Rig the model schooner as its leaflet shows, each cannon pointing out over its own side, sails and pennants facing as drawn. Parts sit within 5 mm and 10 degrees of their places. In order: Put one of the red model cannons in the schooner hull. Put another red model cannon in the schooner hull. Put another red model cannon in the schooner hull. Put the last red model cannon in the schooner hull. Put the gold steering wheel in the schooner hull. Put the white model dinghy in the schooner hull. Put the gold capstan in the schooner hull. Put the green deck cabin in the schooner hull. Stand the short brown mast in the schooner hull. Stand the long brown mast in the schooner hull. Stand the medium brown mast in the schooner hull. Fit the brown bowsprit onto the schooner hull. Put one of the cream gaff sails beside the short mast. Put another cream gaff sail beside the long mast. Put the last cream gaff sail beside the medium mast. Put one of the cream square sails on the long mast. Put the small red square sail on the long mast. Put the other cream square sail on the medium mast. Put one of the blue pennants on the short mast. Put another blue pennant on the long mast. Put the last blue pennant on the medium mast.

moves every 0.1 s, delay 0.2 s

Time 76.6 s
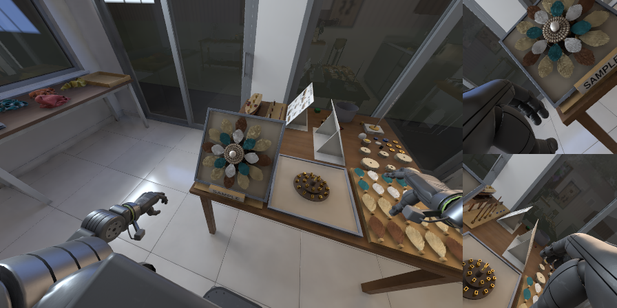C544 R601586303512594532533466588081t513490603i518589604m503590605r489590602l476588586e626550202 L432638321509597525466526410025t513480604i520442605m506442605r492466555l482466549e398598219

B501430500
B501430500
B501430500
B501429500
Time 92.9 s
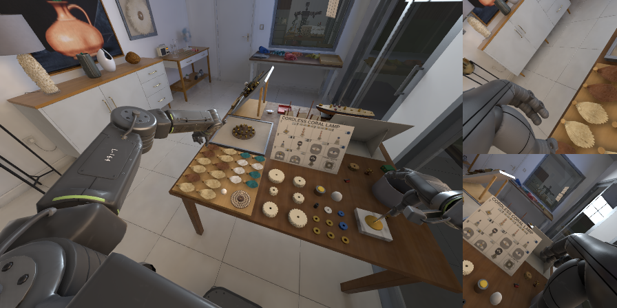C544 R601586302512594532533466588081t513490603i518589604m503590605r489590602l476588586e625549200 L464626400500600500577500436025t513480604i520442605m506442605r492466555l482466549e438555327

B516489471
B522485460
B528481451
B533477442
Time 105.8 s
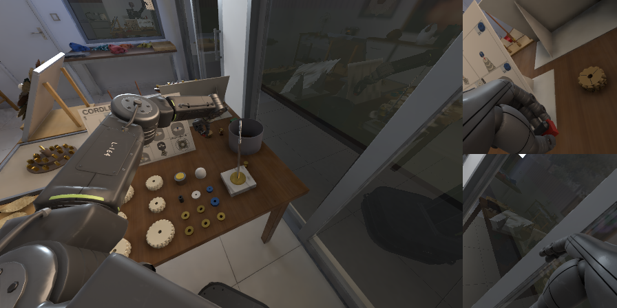C544 R601498302512594532533466588081t513490603i520589604m505590605r492534560l483532558e613510212 L466613404500600500578500438013t513475604i519450605m505450605r491465547l482465543e443549327

Rr500500499 B500499504
B501498511
B502497519
B503496527
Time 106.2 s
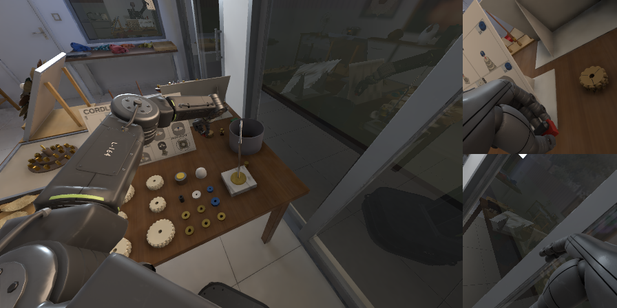C544 R601498302512594532533466588081t513489603i520589604m505590605r491534555l482533551e613510211 L466613404500600500578500438013t513475604i519450605m505450605r491465547l482465543e443549328

Lt500484495r500499500 B504494535
B505493542
B506492549
B506491555
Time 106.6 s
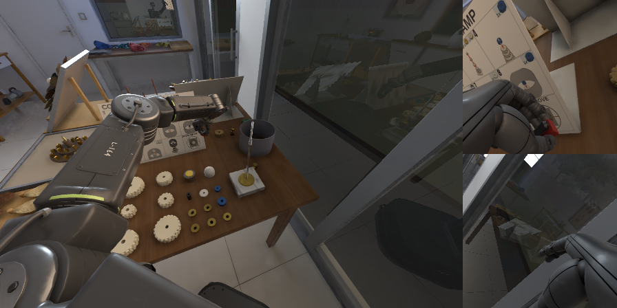C544 R601498302512594532533466588081t513489603i520589604m505590605r491534555l482533550e613510210 L466613404500600500578500438013t512475604i519450605m505450605r491464547l482465543e444549328

B507490560
B508490565
B509489571
B509488575
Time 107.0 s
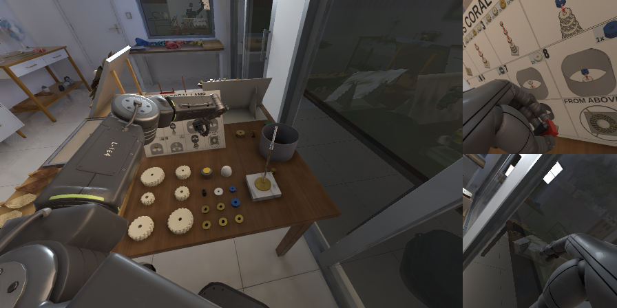C544 R601498302512594532533466588081t513489603i520589604m505590605r491534555l482533550e612510209 L466613404500600500578500438013t512475604i519450605m505450605r491464547l482465543e445549329

B509488577
B509488579
B509487582
B510487583
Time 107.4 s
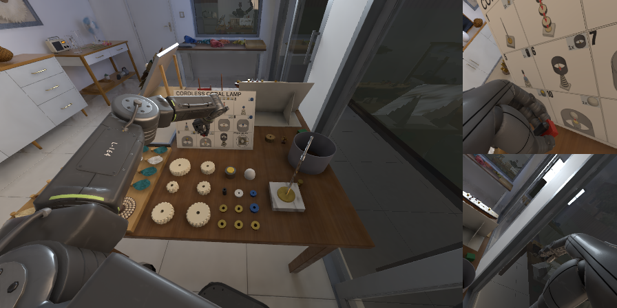C544 R601498302512594532533466588081t513489603i520589604m505590605r491534555l482533550e612510208 L466613404500600500578500438013t512475604i519450605m505450605r491464547l482465543e445549329

B510487582
B510487581
B509487580
B509488578
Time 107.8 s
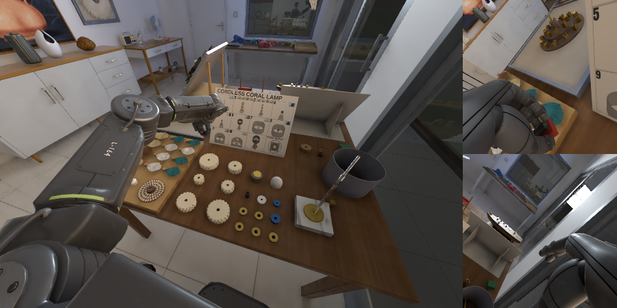C544 R601498302512594532533466588081t513489603i520589604m505590605r491534555l482533550e612510208 L466613404500600500578500438013t512475604i519450605m505450605r491464547l482465543e445549329

B509488575
B509489571
B508489566
B507490561
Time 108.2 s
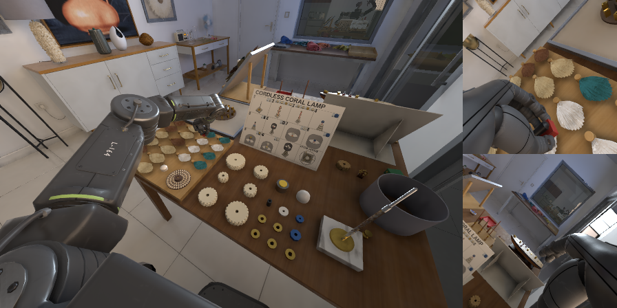C544 R601498302512594532533466588081t513489603i520589604m505590605r491534555l482533550e612510208 L466613404500600500578500438013t512475604i519450605m505450605r491464547l482465543e445549329

B506491555
B505492549
B505493543
Lt502484495i499507498m500508496 B504494535
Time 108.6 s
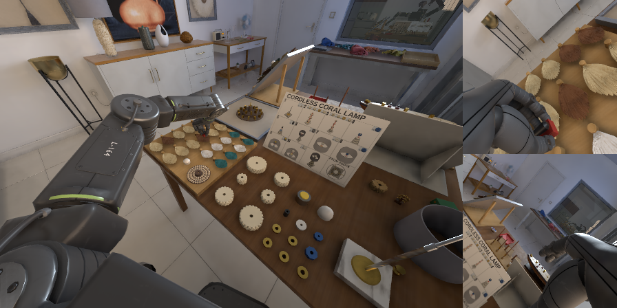C544 R601498302512594532533466588081t513489603i520589604m505590605r491534555l482533550e612510209 L466613404500600500578500438013t512475604i519450605m505450605r491464547l482465543e444549328

B503496527
B502497520
B502498513
hold
